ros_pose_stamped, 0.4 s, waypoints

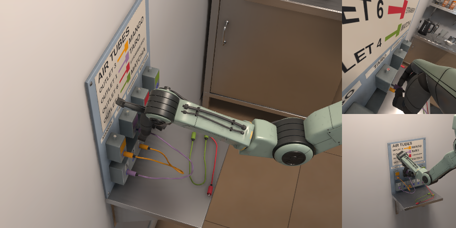R 762 78 173, 25 18 -95, 3 -98 -18, 0, tips 22 41 128, 24 67 131, 8 54 75, -14 52 67. Camera 420 879 1291, 20 -61 -77, -94 -33 1
pose: {position: {x: 0.7620, y: 0.0783, z: 0.1728}, orientation: {x: -0.988, y: -0.004, z: -0.129, w: 0.090}}
gripper: {position: 0.0000}
thumb: {thumb_x: 0.0220, thumb_y: 0.0414, thumb_z: 0.1281}
index: {index_x: 0.0245, index_y: 0.0667, index_z: 0.1312}
middle: {middle_x: 0.0083, middle_y: 0.0543, middle_z: 0.0751}
ring: {ring_x: -0.0137, ring_y: 0.0518, ring_z: 0.0666}

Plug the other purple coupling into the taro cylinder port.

pose: {position: {x: 0.7676, y: 0.0780, z: 0.1735}, orientation: {x: -0.987, y: -0.009, z: -0.133, w: 0.091}}
gripper: {position: 0.0006}
thumb: {thumb_x: 0.0250, thumb_y: 0.0543, thumb_z: 0.1226}
index: {index_x: 0.0275, index_y: 0.0536, index_z: 0.1227}
middle: {middle_x: 0.0083, middle_y: 0.0550, middle_z: 0.0744}
ring: {ring_x: -0.0137, ring_y: 0.0518, ring_z: 0.0676}
